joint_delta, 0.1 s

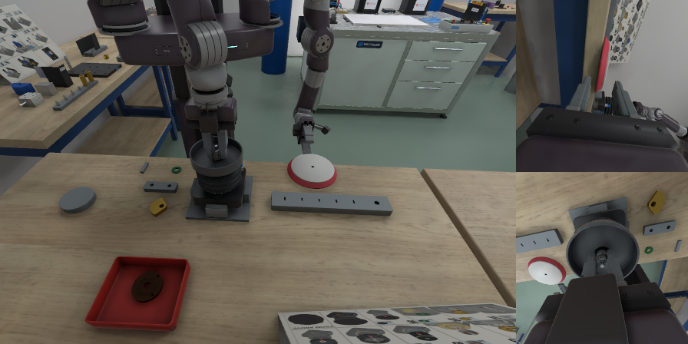R joints -25 27 43 83 0 26 45, 409 -25 158, 0 0 -100, -35 -94 0, 20. L joints 88 93 61 36 -108 -87 -99, 275 300 9, 94 -34 0, 0 0 100, 40. Torso joints 875. Base. Camera 851 -71 499, -69 23 -68, 30 95 2

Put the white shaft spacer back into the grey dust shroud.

R501505501496502497497480 L499500500500500500500500 B500500500
